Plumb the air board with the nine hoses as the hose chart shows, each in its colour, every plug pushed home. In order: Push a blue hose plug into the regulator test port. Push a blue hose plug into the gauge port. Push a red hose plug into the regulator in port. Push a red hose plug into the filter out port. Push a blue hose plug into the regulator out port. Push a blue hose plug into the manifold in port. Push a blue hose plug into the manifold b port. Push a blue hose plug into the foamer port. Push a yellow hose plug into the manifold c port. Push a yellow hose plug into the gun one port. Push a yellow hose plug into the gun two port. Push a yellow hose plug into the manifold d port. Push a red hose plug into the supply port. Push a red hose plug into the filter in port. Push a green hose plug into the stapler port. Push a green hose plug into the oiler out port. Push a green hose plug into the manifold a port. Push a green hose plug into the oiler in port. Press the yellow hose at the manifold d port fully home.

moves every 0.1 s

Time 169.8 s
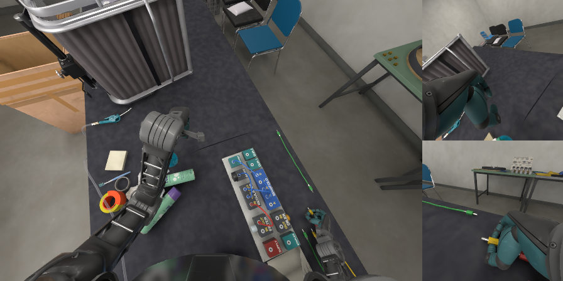C569 R640726232481587546592500540006t518530606i519558608m506543573r490540566e587621152 L476621311500600500500500400011t518472606i518435607m506457575r490459566e439642243 E500569

R498502499t501514494i502489493m500500497r500500497
Rt502520490i503484489
R499498499m500500497r500500497
R500493499t502517491m500500497r500500497
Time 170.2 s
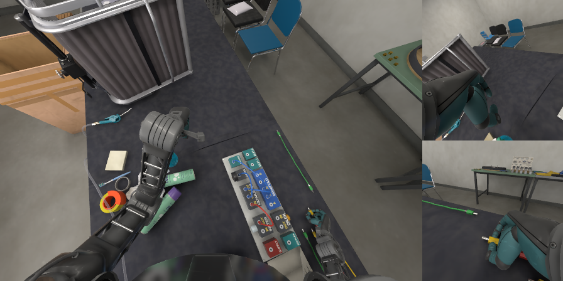C569 R639726232480587546592500540001t518534605i519557607m506544570r490540563e587621152 L476621311500600500500500400011t518472606i518435607m506457575r490459566e439642243 E500569

R500486499t502515492i503485491m500500497
R500482499t501511495i502489494m500500497r500500497
R499480500t500507497i501492496m500500497r500500497
R499482501m500500497
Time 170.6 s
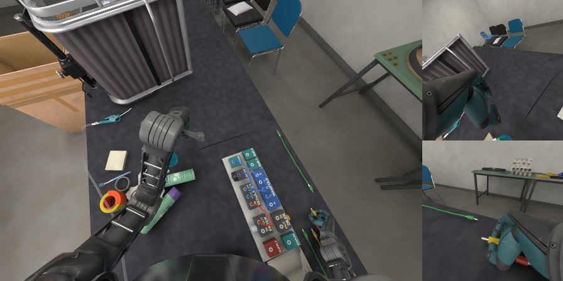C569 R639719231480587546592500540001t518534606i519558608m506544566r490540559e590615148 L476621311500600500500500400011t518472606i518435607m506457575r490459566e439642243 E500569

R499489501m500500497r500501497
R500496501m500501498
hold
Rm500501499r500501499
hold
